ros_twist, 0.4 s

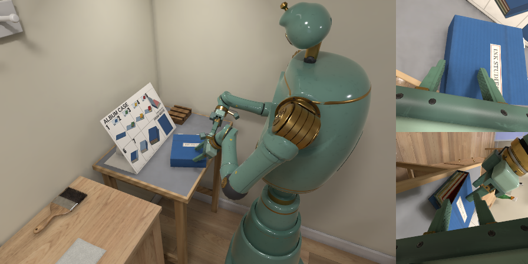R 383 -135 946, 7 83 -55, -20 55 81, 40. L 419 -11 907, 69 3 -72, 24 -95 19, 59. Base. Camera 83 887 1733, 28 -76 -59, -93 -36 1

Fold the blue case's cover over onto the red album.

right_twist: {linear: {x: 0.000, y: 0.001, z: 0.001}, angular: {x: -0.01, y: 0.00, z: 0.00}}
right_gripper: {position: 0.051}
left_twist: {linear: {x: 0.001, y: -0.004, z: -0.011}, angular: {x: 0.00, y: 0.00, z: 0.00}}
left_gripper: {position: 0.059}
cmd_vel: {linear: {x: 0.000, y: 0.000}, angular: {z: 0.000}}
